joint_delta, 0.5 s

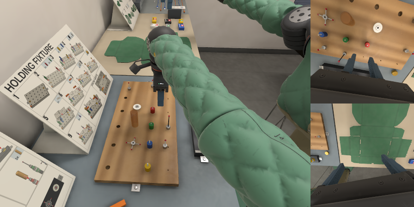R joints 53 90 -25 115 -78 115 -152, 528 -612 273, 0 0 -100, 0 -100 0, 110. L joints 95 15 -91 103 95 -89 72, 664 -152 82, -1 0 -100, -27 -96 0, 37. Torso joints 579. Base. Camera 799 336 516, -17 -72 -67, -98 22 1

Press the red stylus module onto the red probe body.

R500501500501501499501500 L477477486458471517481500 B500500500
